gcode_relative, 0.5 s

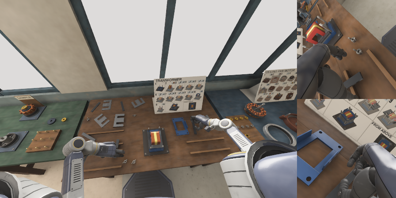R 416 -388 832, 3 22 -98, 97 24 8, 16, tips 17 25 106, 17 69 108, 6 44 74, -10 40 66, -21 39 60. L 269 193 859, 12 -1 -99, 9 100 0, 96, tips 15 12 123, 23 -106 124, 6 -106 125, -10 -40 66, -21 -39 60. Base. Camera 109 -9 1541, 65 -7 -76, -10 -99 0

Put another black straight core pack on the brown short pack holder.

T1 G91 G1 X-4.2 Y-4.1 Z1.0 A-4.3 B-0.9 C19.8 S15.6
T2 G91 G1 X0.0 Y0.0 Z0.0 A0.0 B0.0 C0.0 S95.8
